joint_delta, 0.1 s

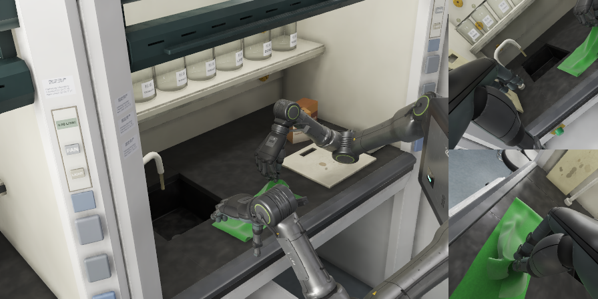R joints 30 40 110 65 -102 -17, 594 -337 114, -6 -7 -100, 63 77 -9, 0, tips 18 45 150, 25 61 150, 4 59 149, -15 58 145, -33 60 130. L joints 50 32 104 68 -96 -12, 686 203 279, 15 -20 -97, -55 80 -25, 114, tips 18 13 147, 25 -124 148, 5 -125 149, -15 -125 145, -33 -123 122. Torso joints 732. Camera 621 1296 1117, 8 -88 -47, -100 -7 -5

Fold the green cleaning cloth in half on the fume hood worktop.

R493497500491493494500t501519494i500494497m501497498l500501499 Li500500500
